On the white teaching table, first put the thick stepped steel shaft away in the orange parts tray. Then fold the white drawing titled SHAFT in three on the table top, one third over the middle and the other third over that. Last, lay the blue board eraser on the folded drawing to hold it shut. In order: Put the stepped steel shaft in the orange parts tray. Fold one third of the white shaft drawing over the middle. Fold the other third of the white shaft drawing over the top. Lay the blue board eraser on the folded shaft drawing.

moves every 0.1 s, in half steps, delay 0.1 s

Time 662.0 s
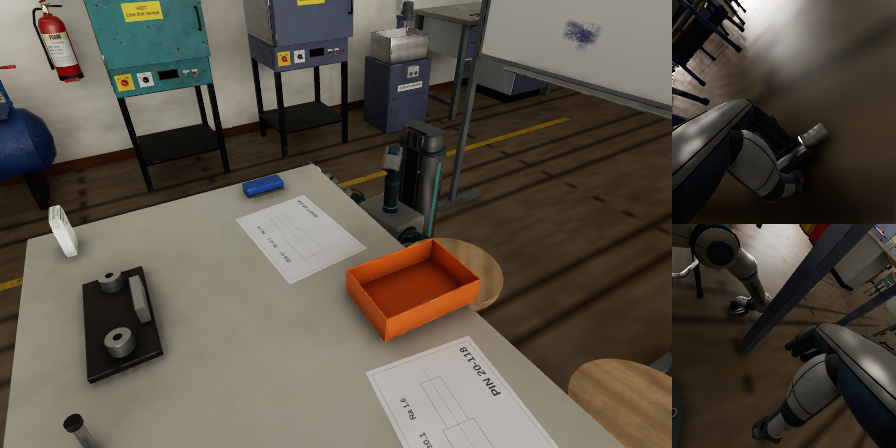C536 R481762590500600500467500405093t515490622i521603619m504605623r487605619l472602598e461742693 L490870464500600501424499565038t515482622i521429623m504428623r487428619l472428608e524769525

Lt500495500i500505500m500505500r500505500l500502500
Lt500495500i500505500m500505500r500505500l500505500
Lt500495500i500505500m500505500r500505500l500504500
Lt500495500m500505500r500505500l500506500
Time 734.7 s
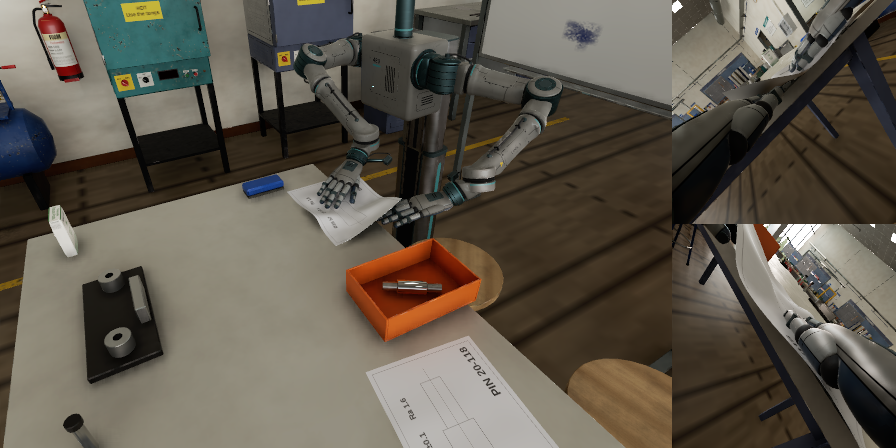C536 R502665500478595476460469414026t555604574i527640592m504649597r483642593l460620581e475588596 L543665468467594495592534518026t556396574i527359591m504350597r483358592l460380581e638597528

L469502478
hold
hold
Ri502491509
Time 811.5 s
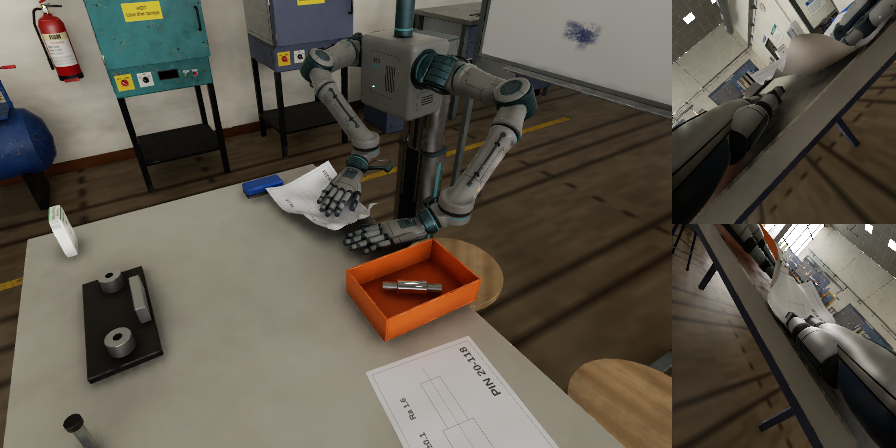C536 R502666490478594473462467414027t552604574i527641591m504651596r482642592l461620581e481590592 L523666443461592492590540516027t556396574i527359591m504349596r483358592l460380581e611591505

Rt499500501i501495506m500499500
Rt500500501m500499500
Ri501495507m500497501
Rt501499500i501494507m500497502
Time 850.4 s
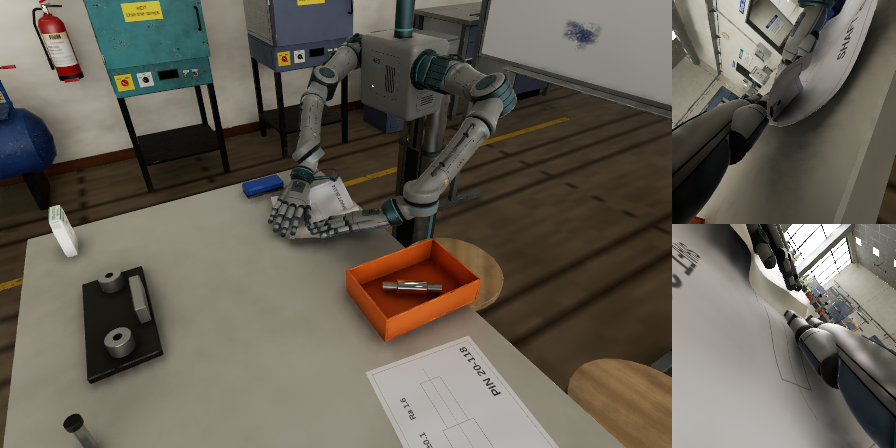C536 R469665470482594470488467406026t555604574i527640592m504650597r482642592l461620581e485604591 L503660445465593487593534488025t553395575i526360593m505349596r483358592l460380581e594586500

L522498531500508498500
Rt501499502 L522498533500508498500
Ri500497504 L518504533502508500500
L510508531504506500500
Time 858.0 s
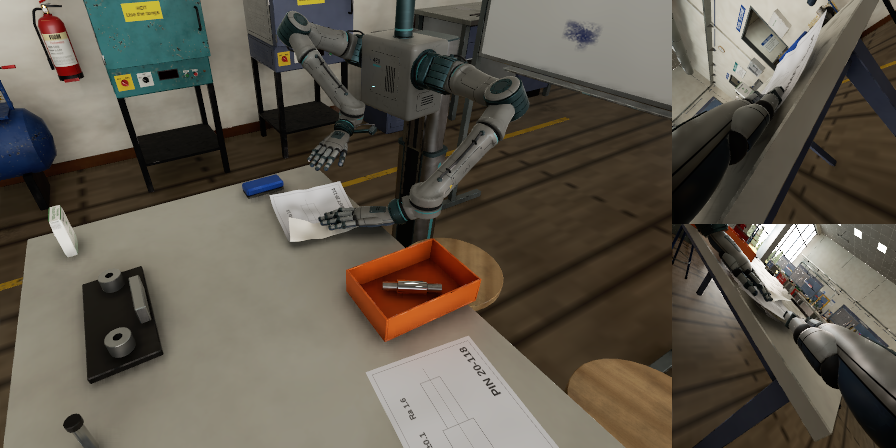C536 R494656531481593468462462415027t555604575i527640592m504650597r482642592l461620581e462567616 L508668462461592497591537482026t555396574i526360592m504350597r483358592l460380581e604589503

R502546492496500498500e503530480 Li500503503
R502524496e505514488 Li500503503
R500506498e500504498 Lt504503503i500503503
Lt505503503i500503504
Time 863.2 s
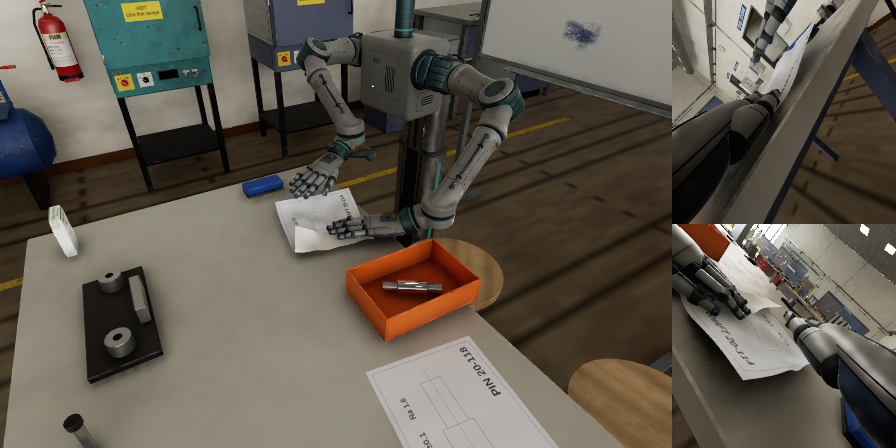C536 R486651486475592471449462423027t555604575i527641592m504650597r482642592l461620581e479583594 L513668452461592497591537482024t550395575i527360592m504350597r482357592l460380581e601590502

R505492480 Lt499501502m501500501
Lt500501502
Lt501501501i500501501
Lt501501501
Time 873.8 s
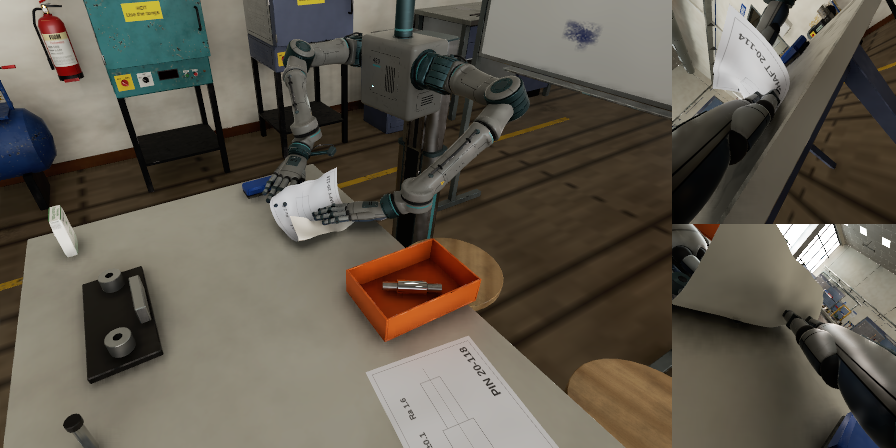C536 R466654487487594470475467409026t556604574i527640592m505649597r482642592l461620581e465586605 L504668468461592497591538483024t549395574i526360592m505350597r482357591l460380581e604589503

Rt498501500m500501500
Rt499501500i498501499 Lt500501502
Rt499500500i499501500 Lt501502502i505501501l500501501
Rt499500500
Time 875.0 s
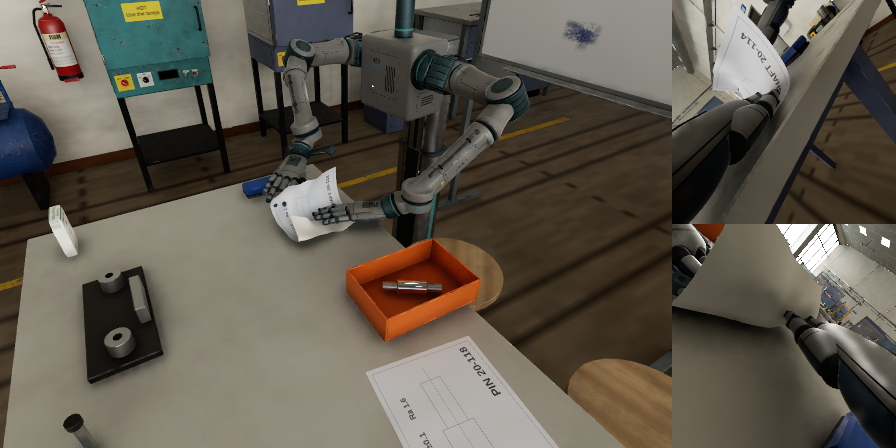C536 R466654487486594470475467409026t555604575i527640592m505650597r482642592l461620581e466586605 L504668468461592497591538483024t549394574i527360592m505350596r482357591l460380581e604589503

R504504490502500496500 L500516502
R509506484504500494500
R511508481504500494500t495502500 Li504502503m500501501l501501501
R509508480504498494500 Lt502502502i505503503
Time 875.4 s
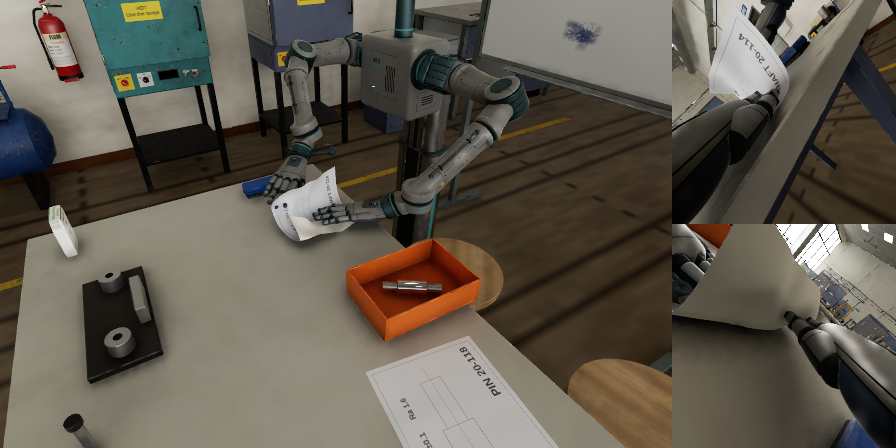C536 R467654486489595471474469409027t554604575i526641591m505650597r482642592l461620581e467586603 L504668468461592497591538483023t549394574i526360591m504351597r482357591l460380581e604589503

R509508480506498494500i500499501 Li505503503m500499500l501500500
R507506484t496501500 Lt502503503
R506504492502500498500t501499500 Lt500502503
Rt502499500 Lt501502504i503503504
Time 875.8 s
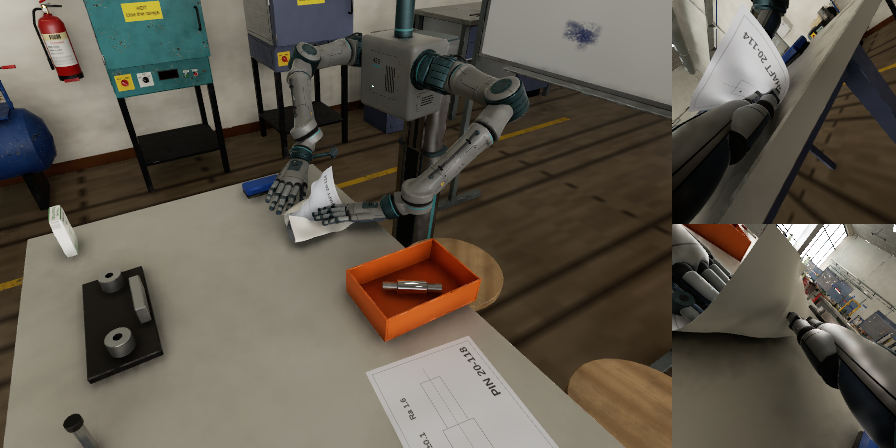C536 R470655482493596473474472407025t550606574i526640592m505650597r482642592l461620581e470587600 L503668468461592497591538483024t549394573i528360591m504350596r482357591l461380581e604589503

Rt507498500 Lt501502504m500501501
Rt506498500 Lt501503504i502503504
Rt506498500
Li501503504
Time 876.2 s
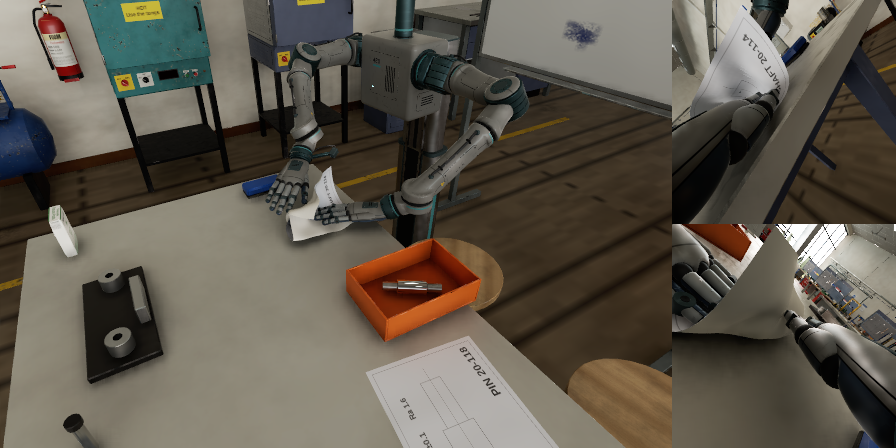C536 R470655482493596473474472408026t556604574i526640592m505650597r482642592l461620581e470587600 L504668468461592497591538482024t549394574i528359592m504350596r482357591l461380581e604589503

hold
hold
Rt501499501 Li500503503
R498502500t500499501 Li500503504
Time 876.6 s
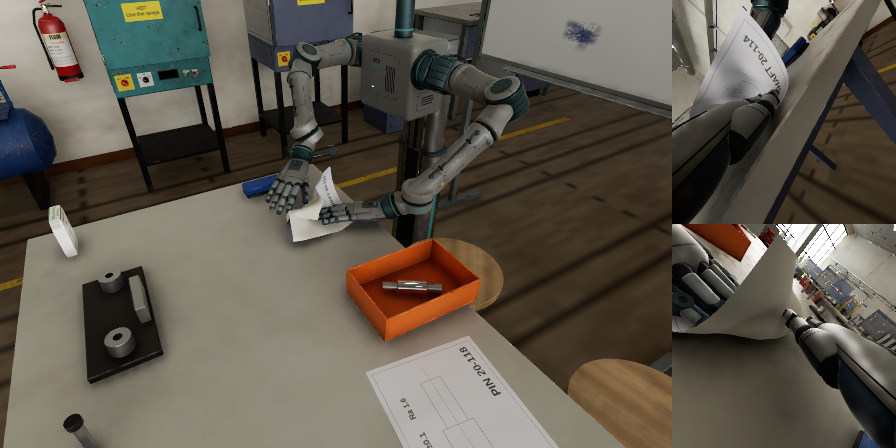C536 R470655482493596473474472408027t557604574i526640592m505650597r482642592l461620581e470587600 L504668468460592497591538482024t548394574i528360592m504350597r482357591l461380581e604589503

R493502512498502504500 Li500503503
R487500523498504506500t500499501e477494521 Li500503504m501501501
R485502529498506506500 Li500503503
R487504529498504506500 Li499503503
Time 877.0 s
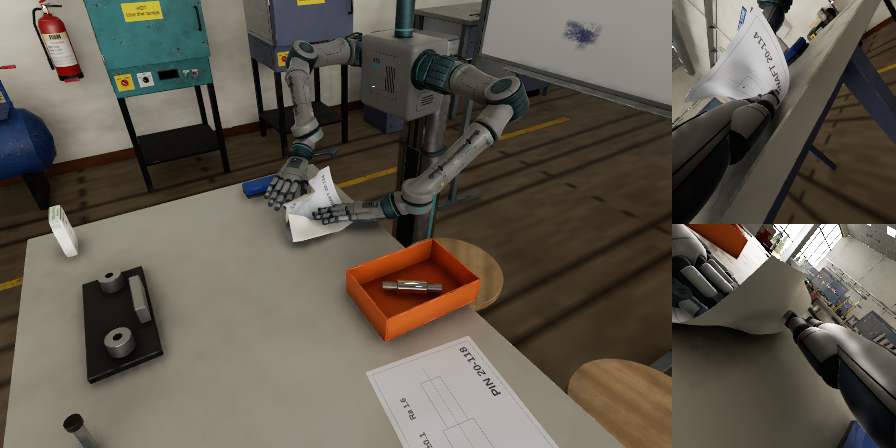C536 R468655486490595472473470409027t556603574i526640592m505650597r482642592l461620581e468586602 L504668468460592497591538482024t548394574i528360592m504350597r482357591l461380581e604589503

R491504530498504506500 Lm501501502
R490502532496504506500t500501500
R492504532496504506500
R492506530498504504500
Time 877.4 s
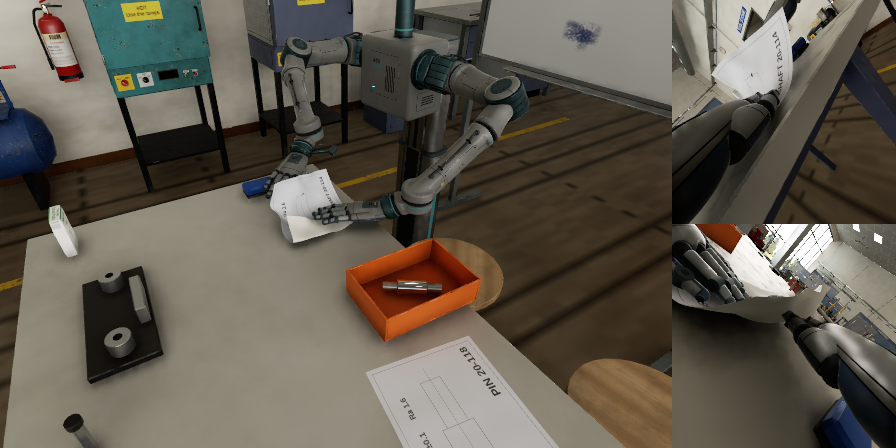C536 R465655493484594469471465411027t557603575i526640592m505650597r482642592l461620581e463585608 L503668468461592497591538482024t548394574i527360592m505350597r482357591l461380581e604589503

R495504516500502502500t501500500
Rt498501500 Li499503504m500501500
Lm500501500
Rt501500500
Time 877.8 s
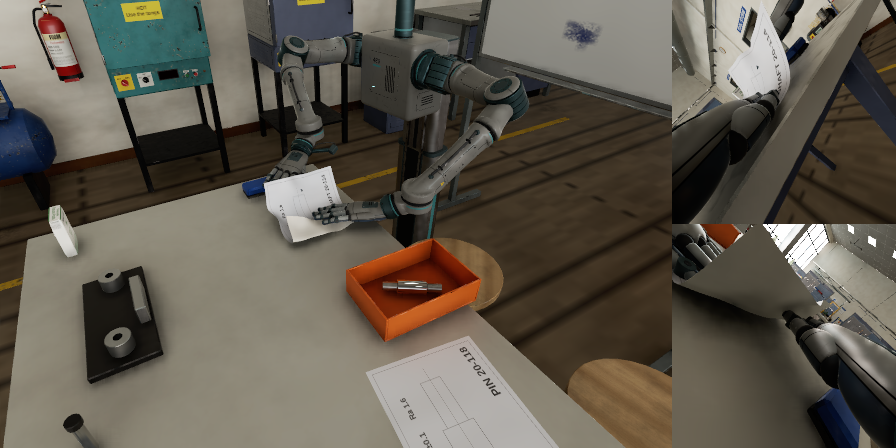C536 R465655496483593468470464411027t556604575i526640592m505650597r482642592l461620581e460584611 L503668468461592497591538482024t548394574i527360592m505350597r482357591l461380581e604589503

hold
Rt501500500
Li499504503
hold
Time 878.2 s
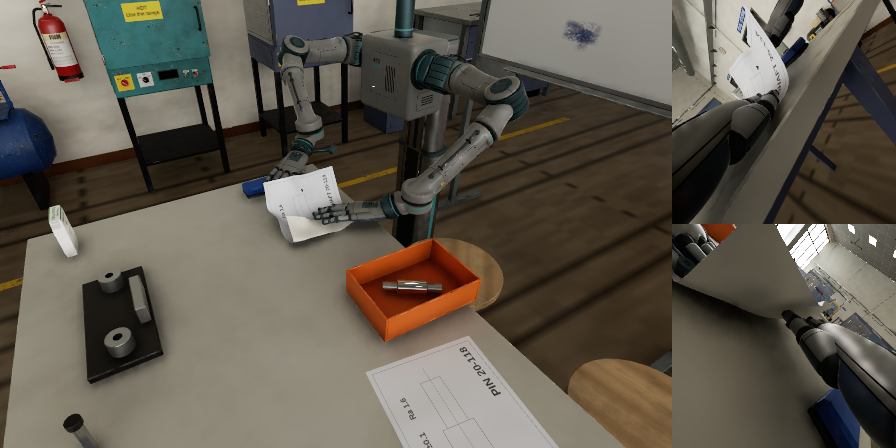C536 R465655496483593468470464411027t557603574i526640592m505650597r482642592l461620581e460584611 L504668468460592497591538482024t547394574i527360592m505351597r482357591l461380581e604589503

Rt498501500
R500502498 Li499504504
Li499503504
Rt501500500 Lm500500501
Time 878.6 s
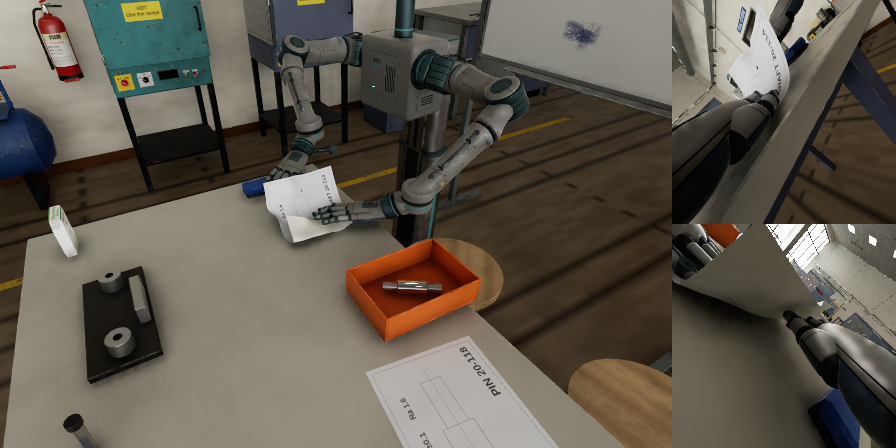C536 R465655496483593468470464411027t556604574i526640592m505650597r482642592l461620581e460584611 L503668468461592497591538482024t548394574i526360592m505351597r482357591l461380581e604589503

Li499503505
Li499504505
Rt499500500 Lm499500500
Rt498501500 Li500504504m499500500
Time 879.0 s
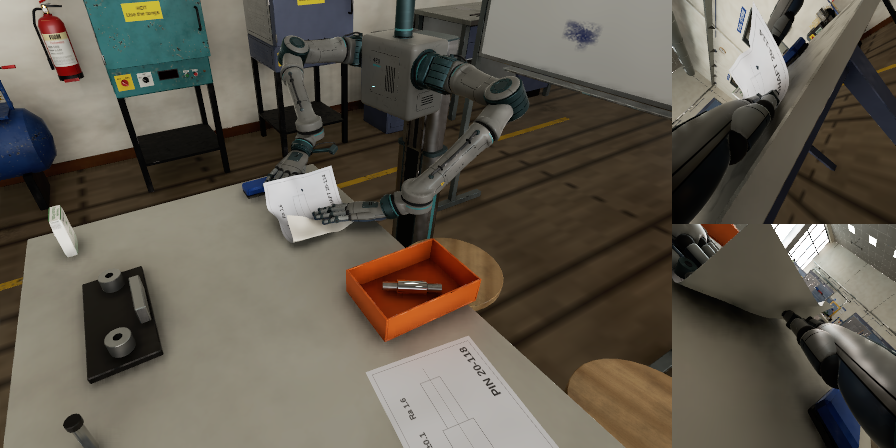C536 R465655496483593468470464411027t557603574i526640592m505650597r482642592l461620581e460584611 L504668468460592497591538482024t547394574i526360592m504351597r482357591l461380581e604589503

Rt498501500 Lm500500499
R500508508504502502500t499500500
R503512520508502506500
R507514526508502508500
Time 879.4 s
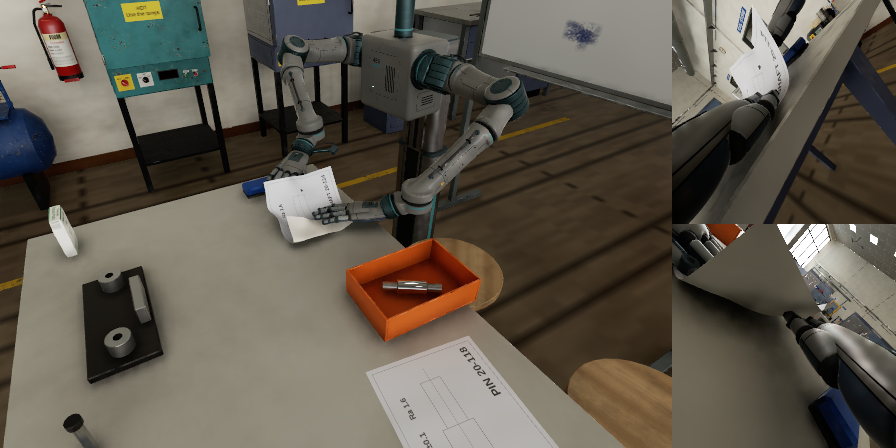C536 R465656498481594470470466411027t556604574i526640592m505650597r482642592l461620581e460584611 L503668468461592497591538482024t548394574i526360592m504351597r482357591l461380581e604589503

R511514527508502506500 Lm500500501
R517512523508504504500 Li501504505
R519510521506504504500t500501500
R515510513504502504500 L502508498
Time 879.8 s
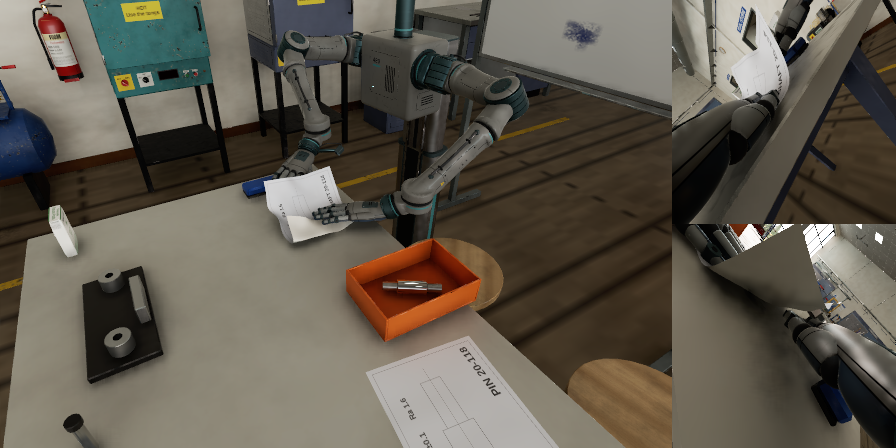C536 R468658504476594475470469410027t556603574i526640592m505650597r482642592l461620581e461581611 L503668468461592497591538482024t548394574i526360592m504350597r482357591l461380581e604589503

L502498498
L502484494
L504470490m500500499
R500498500 L503462484t504500499i500499499
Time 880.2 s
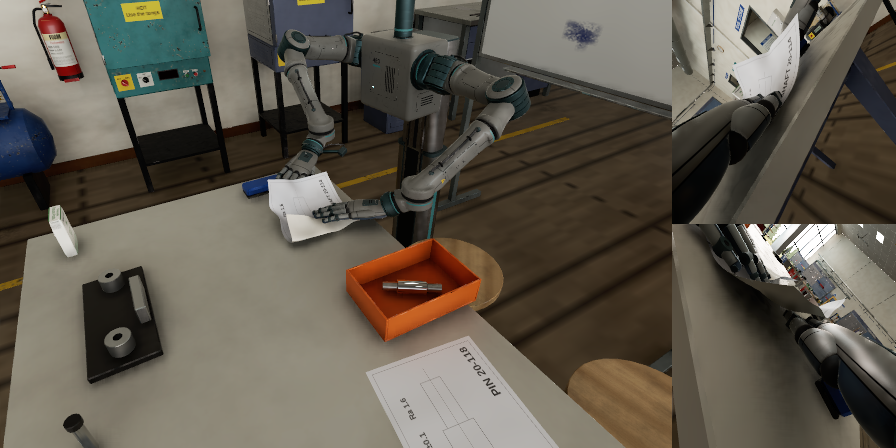C536 R469660505475594477470469410027t556604574i526640592m505650597r482642592l461620581e461580611 L504666467462592497591537482025t549397577i527363596m504351598r482357591l461380581e605588503

L501460480t505499498i500497496
L497460474t505499497i500497496
L494464470
L495476478t501500499m500500501
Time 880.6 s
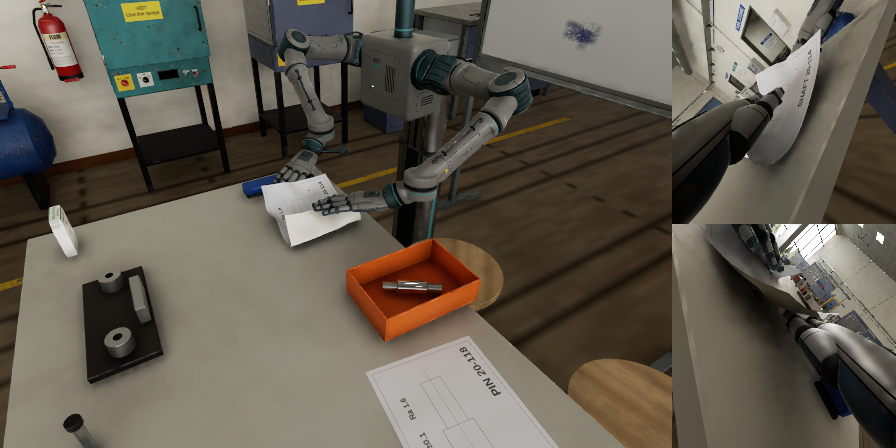C536 R469659505475594477470469410027t556604574i526640592m505650597r482642592l461620581e461579611 L504657462462593496591536482025t555396575i527361593m504351597r482357591l461380581e606586504

hold
L500498500
hold
hold
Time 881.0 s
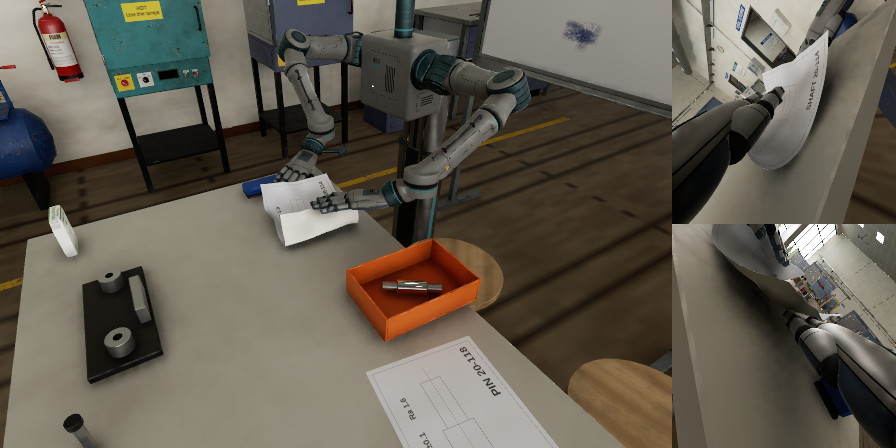C536 R469659505475594477470469410027t556604574i526640592m505650597r482642592l461620581e461579611 L504654460462593496591536481025t555396574i527360592m504350597r482357591l461380581e604584503

Lm500500499
hold
R502500502
hold
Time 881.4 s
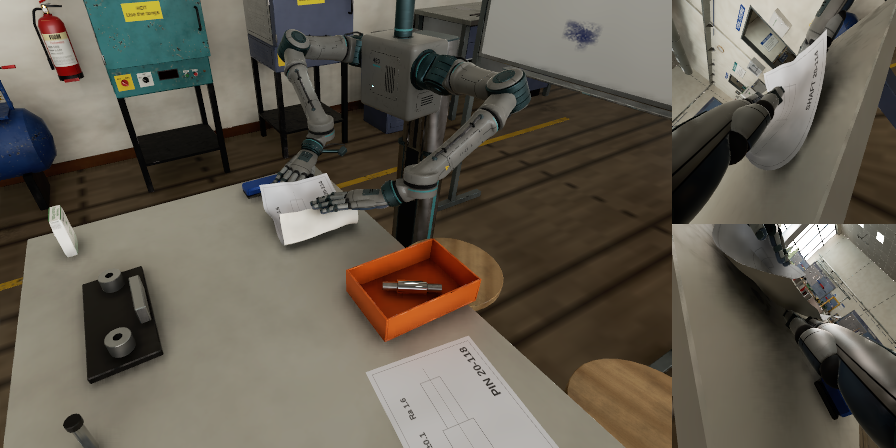C536 R469659505475594477470469410027t556604574i526640592m505650597r482642592l461620581e461579611 L504655460462593496591536482025t555396574i527360592m504351597r482357591l461380581e604584503

hold
hold
Lm500500501
hold
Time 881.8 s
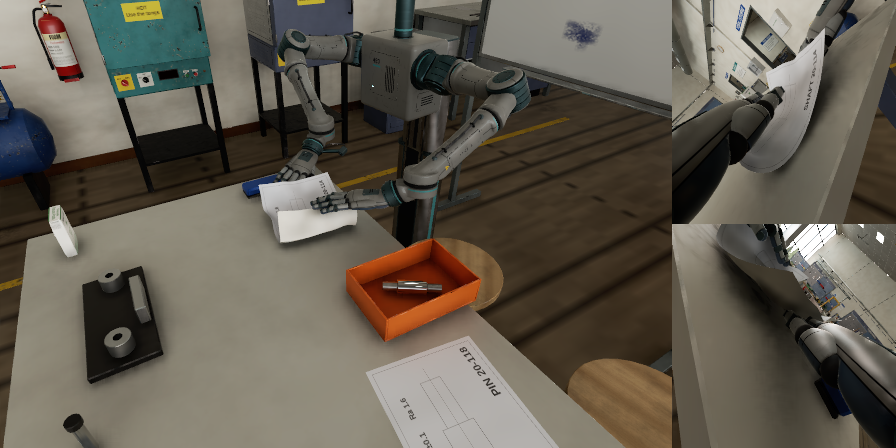C536 R469659505475594477470469410027t556604574i526640592m505650597r482642592l461620581e461579611 L504655460462593496591536482025t555396574i527360592m504351597r482357591l461380581e604584503

L502490498
L504478496
L504470494
L504470492m500500499
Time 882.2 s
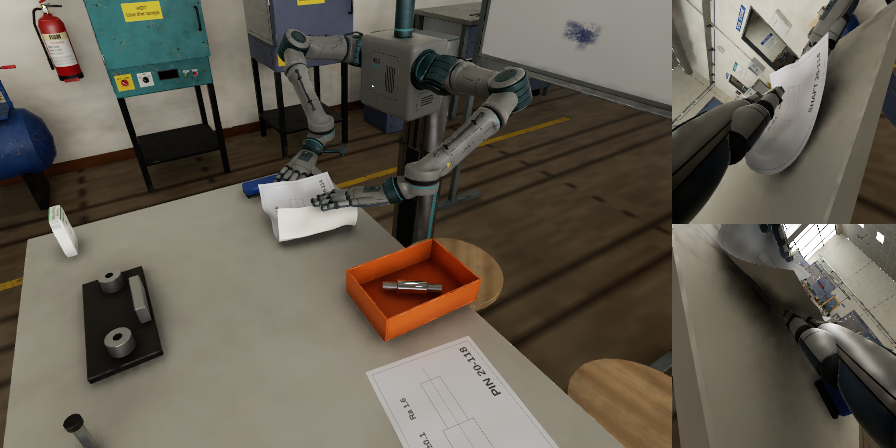C536 R469659505475594477470469410027t556604574i526640592m505650597r482642592l461620581e461579611 L504651460462593496591536482026t555396574i527360592m504351597r482357591l461380581e605584504

L504470492
L504470492
L502480494
hold
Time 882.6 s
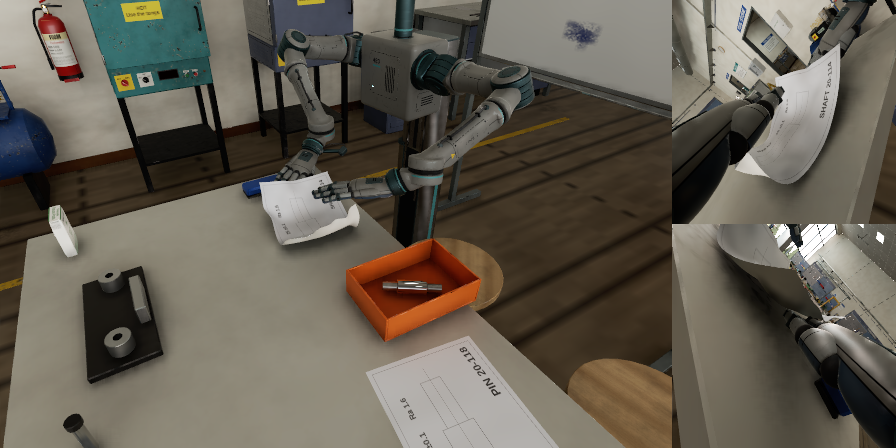C536 R469659505475594477470469410027t556604574i526640592m505650597r482642592l461620581e461579611 L505645458462593496591536482025t555396574i527360592m504351597r482357591l461380581e607582504

hold
Lm500500501
hold
hold
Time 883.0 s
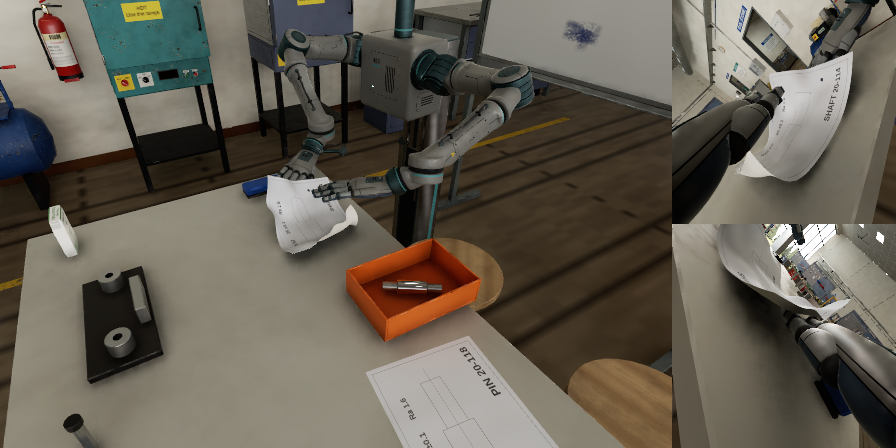C536 R469659505475594477470469410027t556604574i526640592m505650597r482642592l461620581e461579611 L505645458463593496591536482026t556396574i527360592m504350597r482357591l461380581e607582504

hold
hold
hold
Lm500500499
hold
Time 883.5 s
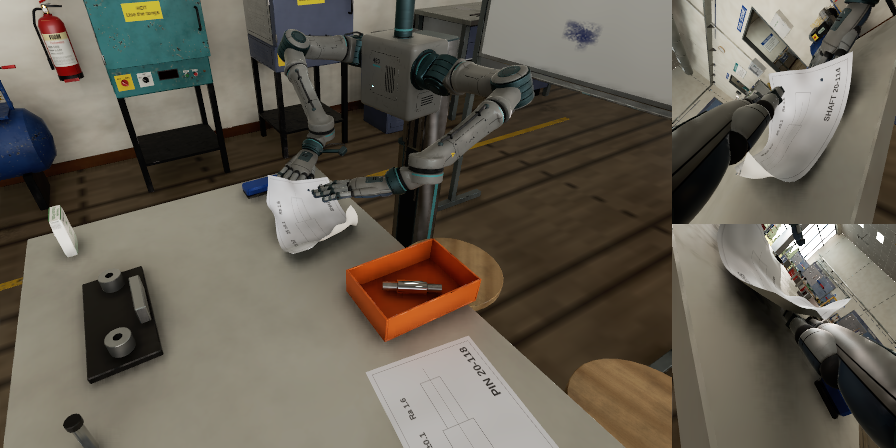C536 R469659505475594477470469410027t556604574i526640592m505650597r482642592l461620581e461579611 L505645458462593496591536482026t556396574i527360592m504350597r482357591l461380581e607582504

L488506495498502498500
L469520486496502496500
L455532482496502494500
L451538482496504494500
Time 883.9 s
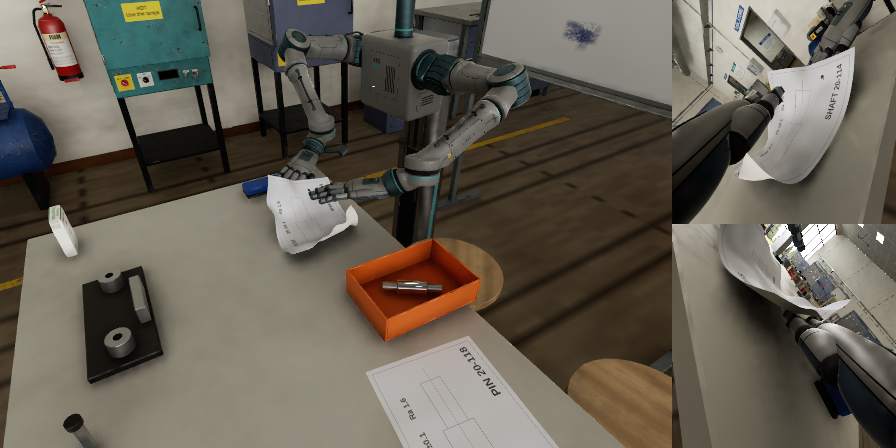C536 R469659506474594477470469410027t556604574i526640592m505650597r482642592l461620581e461579611 L502646456464593495592535480026t556396574i527360592m504351597r482357591l461380581e602581503

L461540488496502494500
L476542495
L488542497498500500500
L494546500
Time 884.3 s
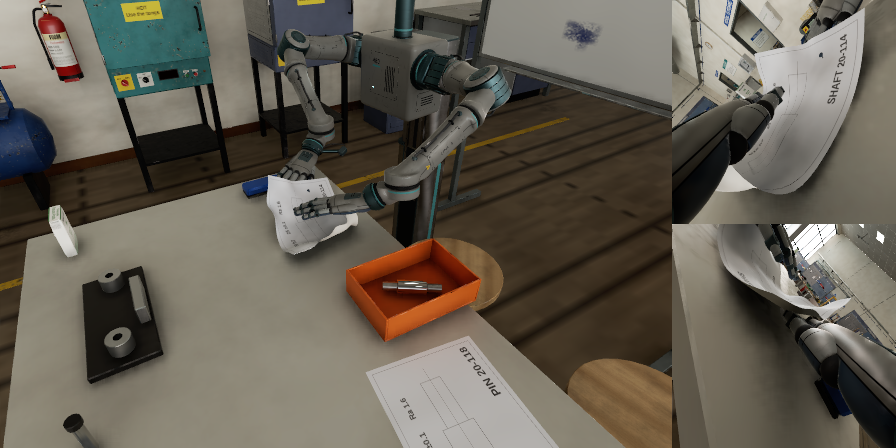C536 R469659505475594477470469410027t556604574i526640592m505650597r482642592l461620581e461579611 L494655454468595494593530478026t556396574i527360592m504351597r482357591l461380581e589582500

L496538500
L498516500
hold
hold
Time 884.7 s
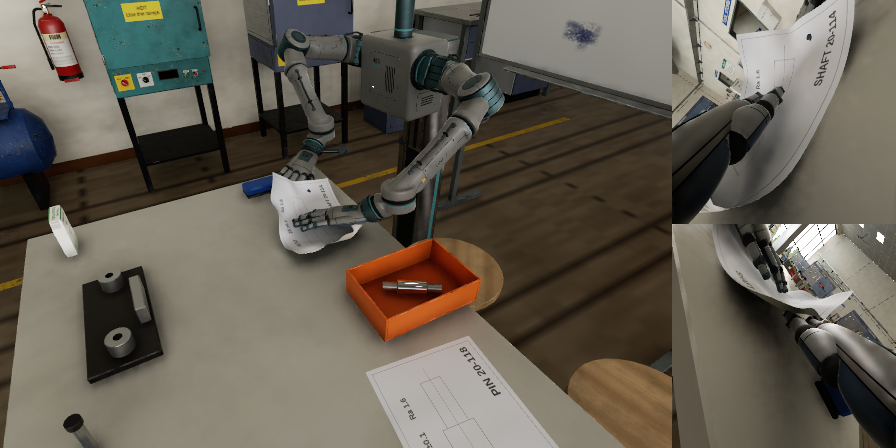C536 R469659505475594477470469410027t556604574i526640592m505650597r482642592l461620581e461579611 L493663454468594494593530477026t556396574i527360592m504351597r482357591l461380581e586585499

hold
hold
hold
hold
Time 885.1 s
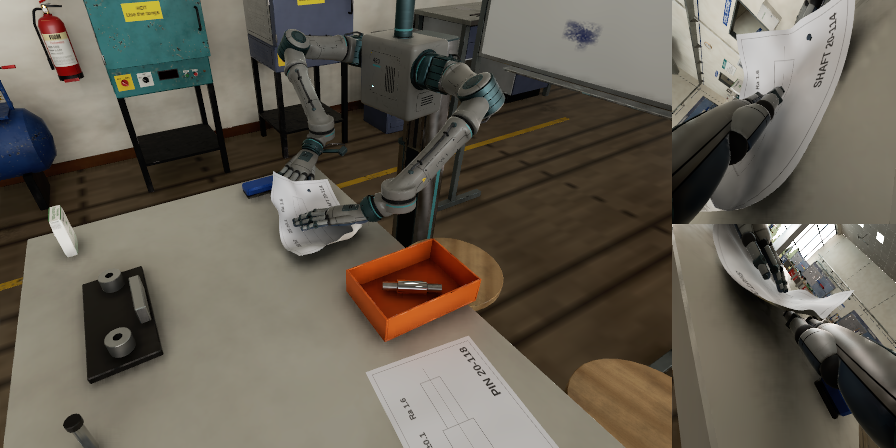C536 R469659505475594477470469410027t556604574i526640592m505650597r482642592l461620581e461579611 L493662454468594494593530477026t556396574i527360592m504351597r482357591l461380581e586585499

L498512498502498504500
L498520496506498508500
L500518494
Lm500500501
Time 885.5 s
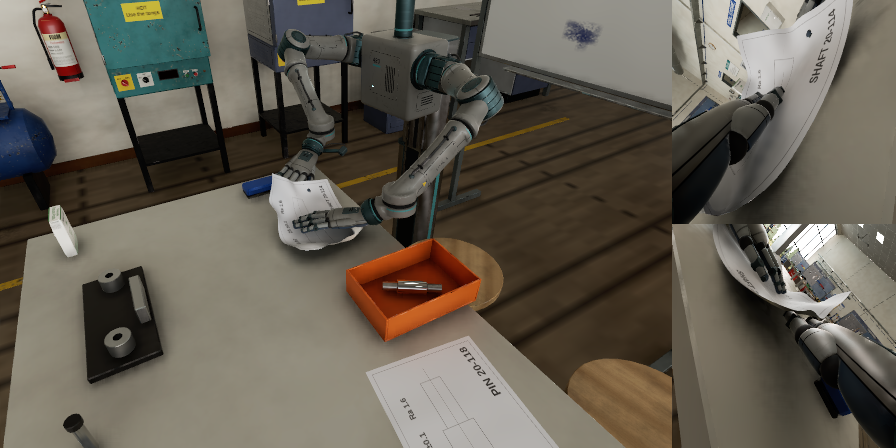C536 R469659506475594477470469410027t556604574i526640592m505650597r482642592l461620581e461579611 L492665454465593495592533479026t556396574i527360592m504350596r482357591l461380581e586588499

hold
hold
hold
hold
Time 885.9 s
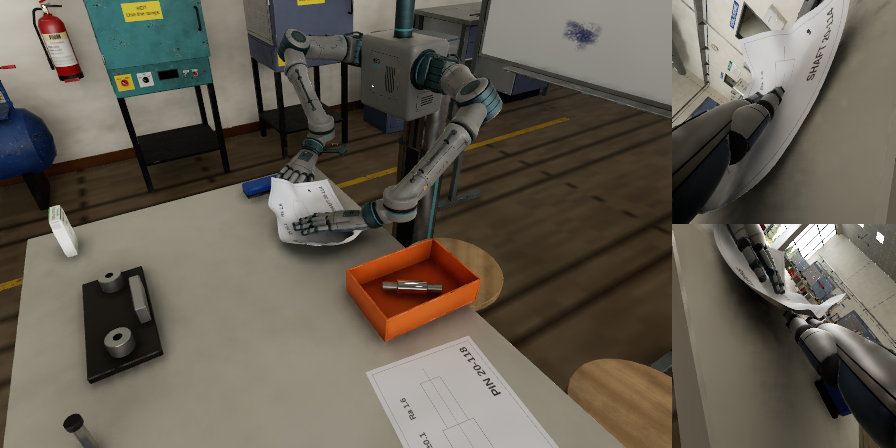C536 R469659506475594477470469410027t556604574i526640592m505650597r482642592l461620581e461579611 L492665453464593496592534479026t556396574i527360592m504350597r482357591l461380581e585589499

L500502500
L500504500
L500506500
L500508500
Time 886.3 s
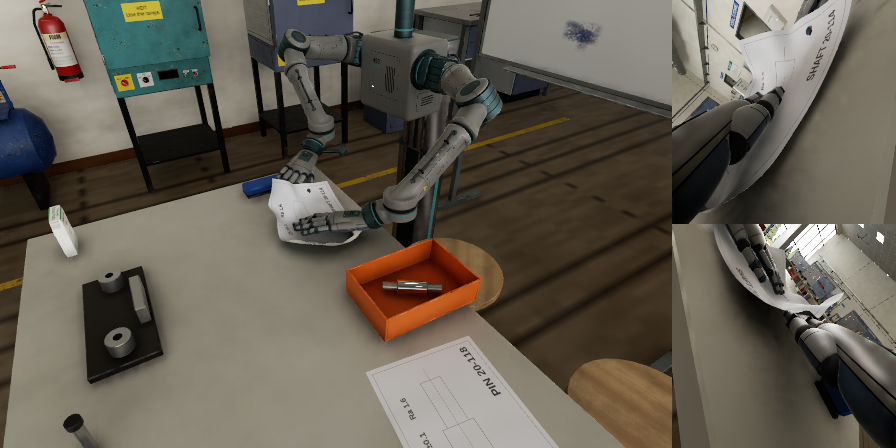C536 R469659506475594477470469410027t556604574i526640592m505650597r482642592l461620581e461579611 L492666453464593496592534479026t556396574i527360592m504350597r482357591l461380581e585589499

L500508500
L500508500
L502508500
L502510500
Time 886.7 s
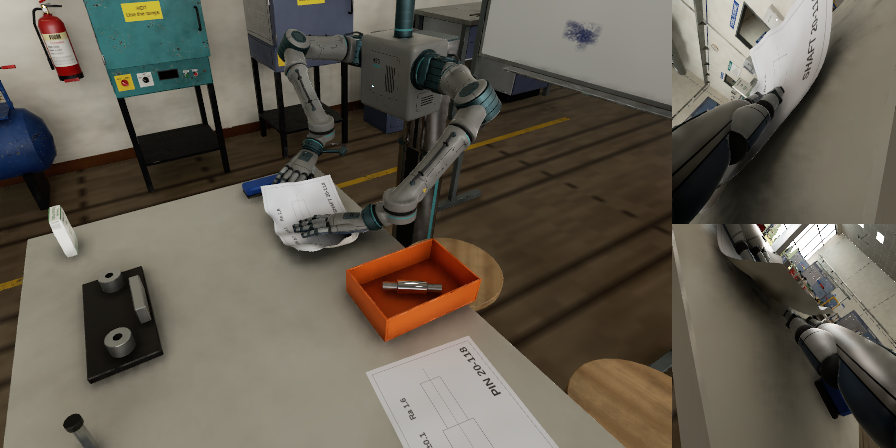C536 R469659506475594477470469410027t556604574i526640592m505650597r482642592l461620581e461579611 L492667453464593496592534479026t555396574i527360592m504350597r482357591l461380581e585589499

L500512500
L500500498i499500501
Lt502501502r500501501
hold
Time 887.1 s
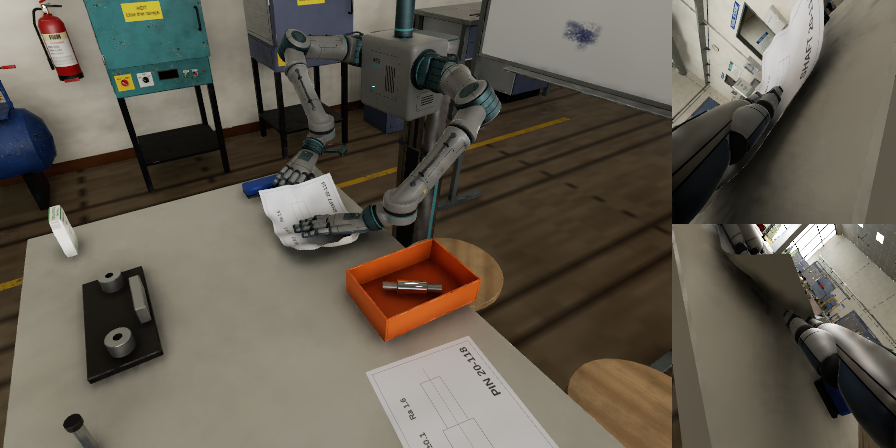C536 R469659506475594476470469410027t556604574i526640592m505650597r482642592l461620581e461579611 L492667453464593496591535479025t554395574i527359592m504350597r482357591l461380581e585590499

L500502502i500501501r500501501
Lt498500501i501500500r500501501
Lt497499501
Lt500500501
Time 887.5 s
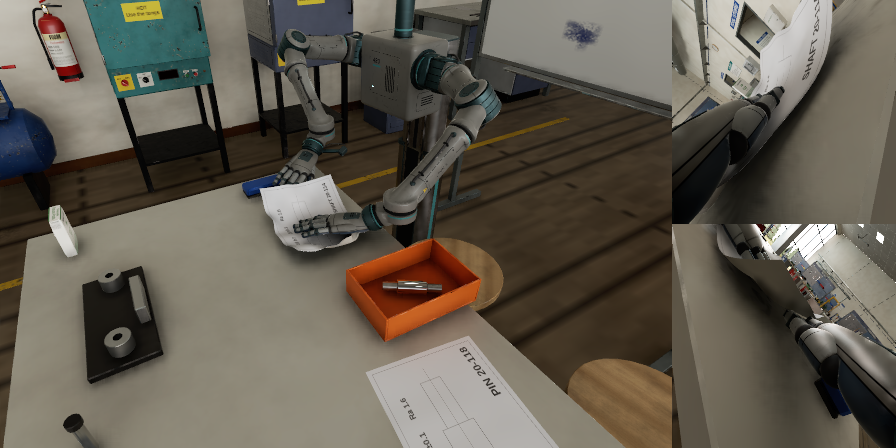C536 R469659506475594477470469410027t556604574i526640592m505650597r482642592l461620581e461579611 L492667453464593496592534479026t555396574i526360592m504350597r483358592l461380581e585590499

Lt502501501
L500506500t500501501
Lt503502501
L500508498t501501501
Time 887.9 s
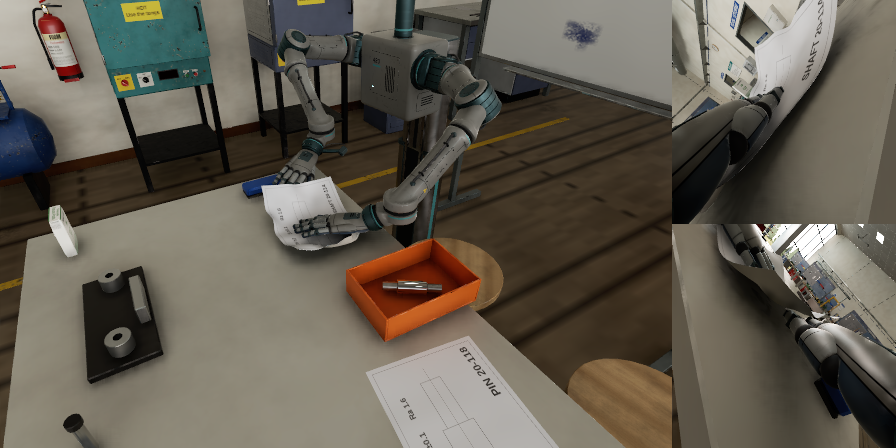C536 R469659506475594477470469410027t556604574i526640592m505650597r482642592l461620581e461579611 L492667453464593496591535479026t555395574i527359591m504350597r483358592l461380581e585590499

Lt504502501
Lt502502501
Li499500500
Lt502502502
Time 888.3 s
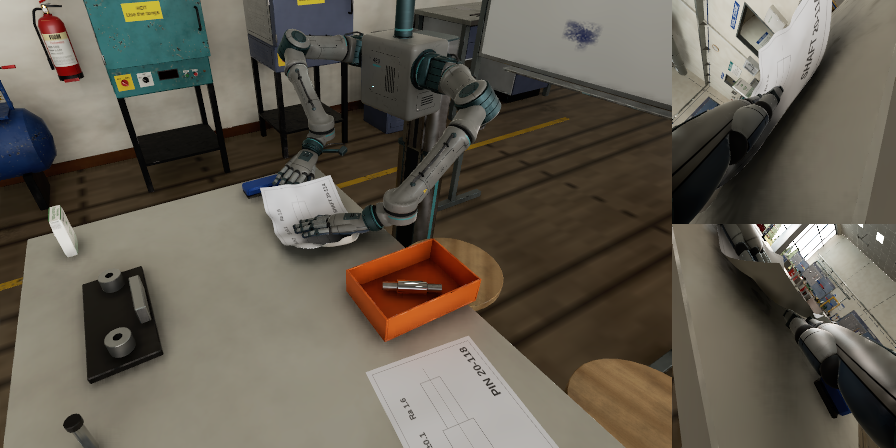C536 R469659506475594476470469410027t556604574i526640592m505650597r482642592l461620581e461579611 L492667453464593496591535479025t555395574i527359591m504350597r483358592l461380581e585590499

Lt503502502i499501500
hold
Lt503503503i500501501
hold
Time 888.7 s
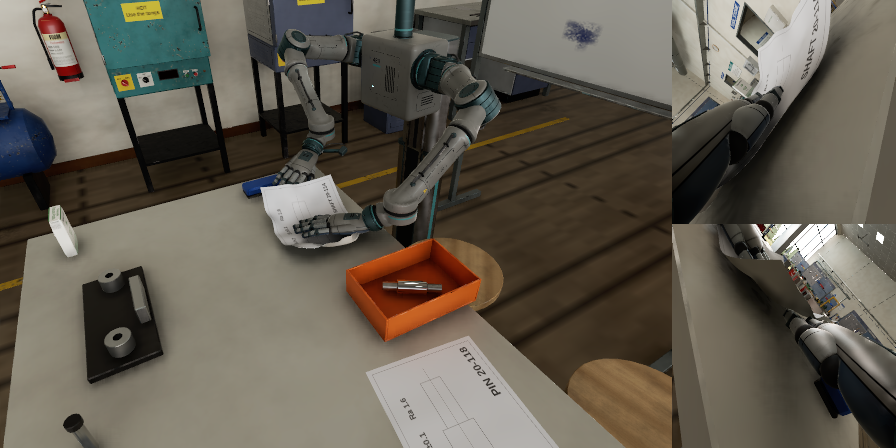C536 R469659506475594477470469410027t556604574i526640592m505650597r482642592l461620581e461579611 L492667453464593496591535479025t555395573i526359591m504350597r483358592l461380581e585590499

R496502492502502500500 L500508500
R493502478502508500500
R492502466502512502500 L500510498
R490498463502512502500 Li501501501
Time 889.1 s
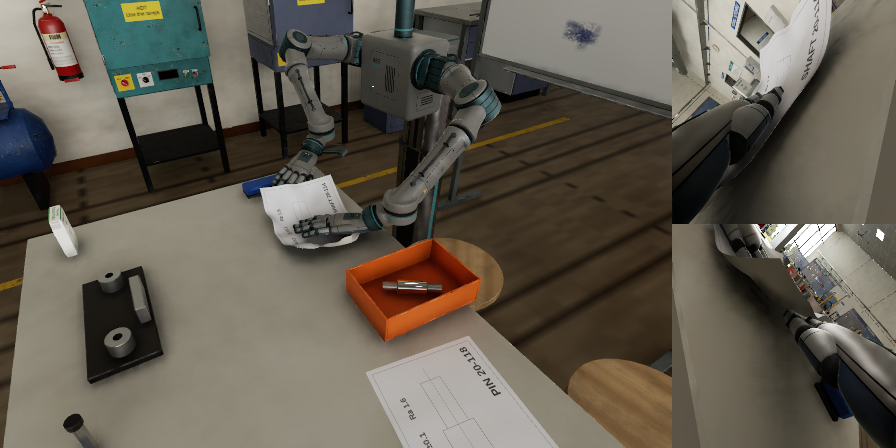C536 R468659504474594478467470410027t556604574i526640592m505650597r482642592l461620581e463580609 L492667453464593496591535479026t555396574i526360592m504350597r483358592l461380581e585590499

R490492467500508500500 Lt503503503
R493480474494500496500 L500510500
R499474478490496494500 Lt503503503
R503474476492496496500
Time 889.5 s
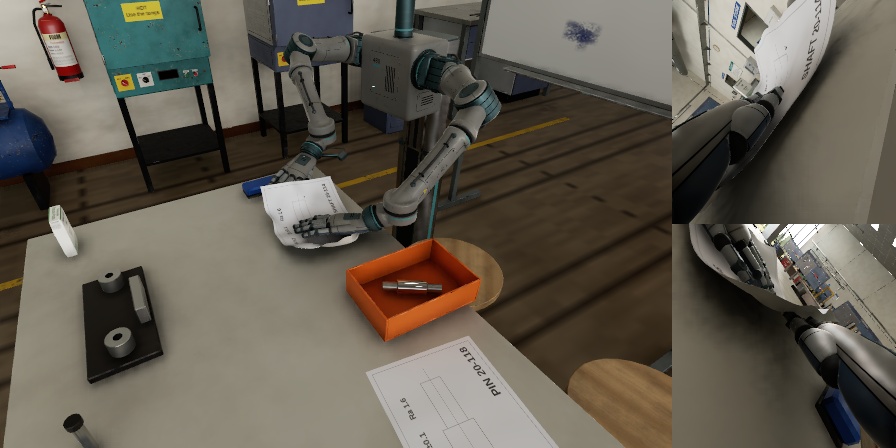C536 R467657497473594479463469412027t556604574i526640592m505650597r482642592l461620581e467581605 L492667453463593496591535479026t555396574i527360592m504350597r483358592l461380581e585590499

R507482478496498496500
R505490488 L500510498498500498500t504503503
R500498496498500500500
R498502500
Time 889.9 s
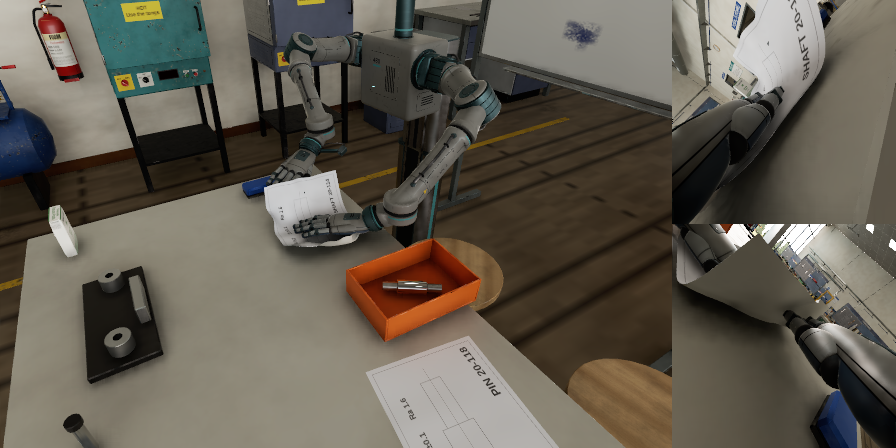C536 R468653493477594475463467413027t556604574i526640592m505650597r482642592l461620581e467580604 L492667453463593496591535480026t556396574i527360592m504350597r483358592l461380581e585590499

hold
hold
hold
hold
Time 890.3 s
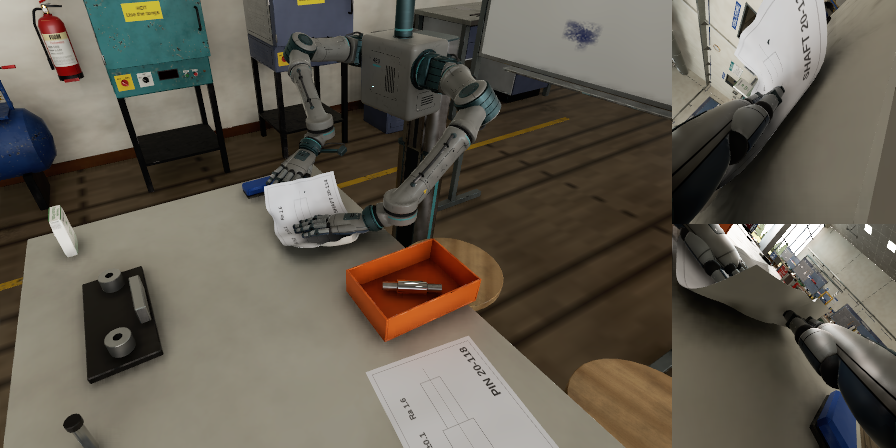C536 R468653493476594474463467413027t556604574i526640592m505650597r482642592l461620581e467581604 L492667453463593496591535480026t556396574i527360592m504350597r483358592l461380581e585590499

R498502498 Li499500501
Lr499501501
hold
R498502498 Li500501501
hold
